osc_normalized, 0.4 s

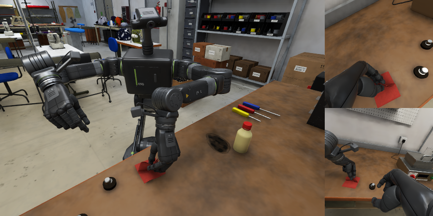R 651 -87 163, -10 43 -89, 90 42 10, 17, tips 15 24 125, 15 70 126, 6 44 74, -10 40 66, -22 40 59. L 668 115 30, -10 -43 -90, -76 -55 35, 0, tips 14 -38 125, 25 -48 125, 7 -50 127, -10 -42 58, -22 -41 53. Camera 1030 183 451, -87 -9 -49, -10 99 1

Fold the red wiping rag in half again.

[0.000, 0.000, 0.000, 0.000, 0.000, 0.000, 0.64, 0.000, 0.000, 0.000, 0.000, 0.000, 0.000, 0.000, 0.000, 0.000, 0.000, 0.000, 0.000, 0.000, 0.000, 0.000, 0.012, 0.007, 0.009, 0.030, -0.049, 0.000, 1.00, -0.001, 0.007, 0.000, -0.001, -0.006, 0.005, 0.002, -0.008, 0.002, 0.000, 0.000, 0.000, 0.000, 0.000, 0.000]
